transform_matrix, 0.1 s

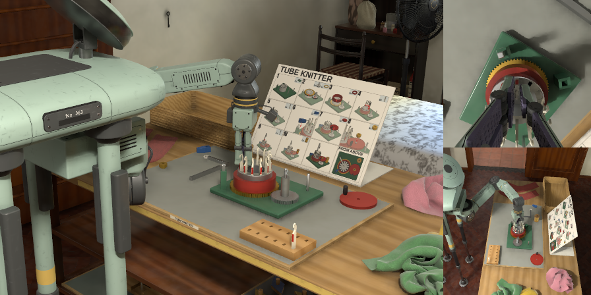R 636 -19 112, 0 0 -100, 86 50 0, 8. Base. Camera -648 -1124 763, 69 64 -34, 68 -73 1
matrix: -0.503 0.864 0.001 0.636 0.864 0.503 0.002 -0.019 0.002 0.002 -1.000 0.112; gripper: 0.008
base: 0.000 0.000 0.000

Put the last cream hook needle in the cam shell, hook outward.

matrix: -0.504 0.864 0.001 0.636 0.864 0.504 0.002 -0.018 0.002 0.002 -1.000 0.112; gripper: 0.009
